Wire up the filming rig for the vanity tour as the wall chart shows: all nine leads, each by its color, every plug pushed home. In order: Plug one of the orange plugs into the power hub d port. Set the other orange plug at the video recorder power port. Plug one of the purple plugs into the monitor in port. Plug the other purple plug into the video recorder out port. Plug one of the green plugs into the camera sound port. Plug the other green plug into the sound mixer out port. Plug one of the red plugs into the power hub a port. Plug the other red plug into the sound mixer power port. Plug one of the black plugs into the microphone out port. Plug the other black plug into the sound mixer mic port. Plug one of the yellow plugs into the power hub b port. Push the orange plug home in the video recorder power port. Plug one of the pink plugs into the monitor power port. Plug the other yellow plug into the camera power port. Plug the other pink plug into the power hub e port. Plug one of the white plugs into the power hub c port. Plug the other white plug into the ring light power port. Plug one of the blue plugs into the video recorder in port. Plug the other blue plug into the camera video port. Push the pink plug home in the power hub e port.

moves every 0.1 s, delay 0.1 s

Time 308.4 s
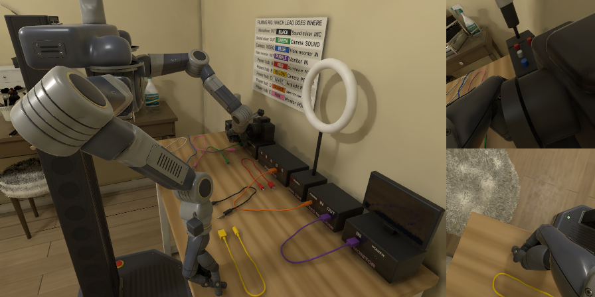C525 R498636362569570484428565474000t530555618i519539620m506545563r490543556l478542551e446528343 L523636551524597510542499409017t518476606i517432608m506457568r490460559l478460553e471541555

L497494499m500500505r500499505l500501502
L494489499i500501500m500499504l500500502
L493486499
L493487497r500500502
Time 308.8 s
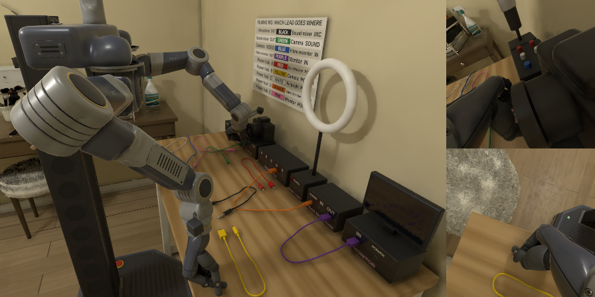C525 R498636362569570484428565474000t530555618i519539620m506545563r490543556l478542551e446528343 L522632550524596510542499409014t518474606i517433608m506456574r490459564l478460557e470538557

L494490497500502500500l501500502
L494494498500505500500r500501501
L493496499500507500500r500501501
L493497498499508500500l500500501
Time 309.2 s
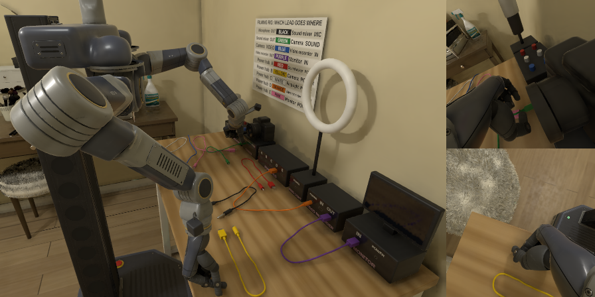C525 R498636362569570484428565474000t530555618i519539620m506545563r490543556l478542551e446528343 L519629549525596508536499407014t518473606i517433608m506456574r490459566l479460559e469535559

L492497496499510500500l500501501
L491497495499511500500
L491497494499512500500
L492497493500513500500
